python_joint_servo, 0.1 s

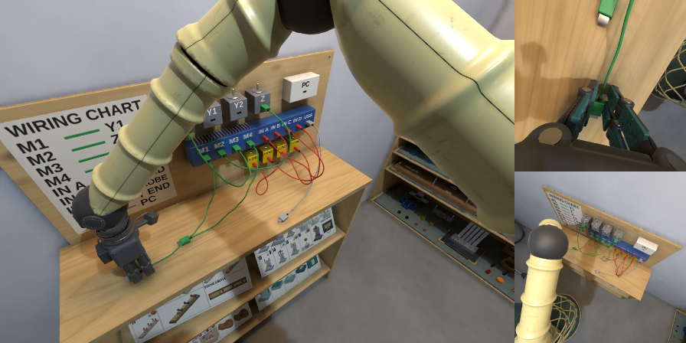R joints 124 -7 41 96 -45 -43 -27, 675 178 832, 0 0 -100, -100 -7 0, 19. Torso joints 585. Camera 278 96 1387, 64 -42 -64, -55 -84 1
arm.servo_j([2.163, -0.128, 0.707, 1.669, -0.788, -0.752, -0.480])
arm.gripper.move(0.019)
torso.move(0.585)

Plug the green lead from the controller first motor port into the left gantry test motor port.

arm.servo_j([2.216, -0.101, 0.721, 1.701, -0.757, -0.775, -0.449])
arm.gripper.move(0.000)
